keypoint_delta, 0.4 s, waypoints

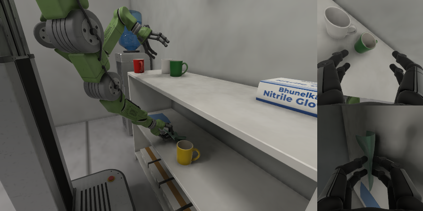R 60 495 794, 66 65 38, -56 76 -34, 6, tips 19 -13 146, 18 9 145, -18 9 145, -18 -14 146. L 7 5 917, 75 64 14, 58 -54 -61, 104, tips 18 60 147, 18 -59 147, -18 -60 147, -18 60 147. Camera 1018, -1 36 93, 100 2 0

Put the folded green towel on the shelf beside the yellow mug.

R474504485487517494492507496t500508497i500491496m500490496r500511496 L500500500503498497498502503t500500500i500499500m500500500r500501500
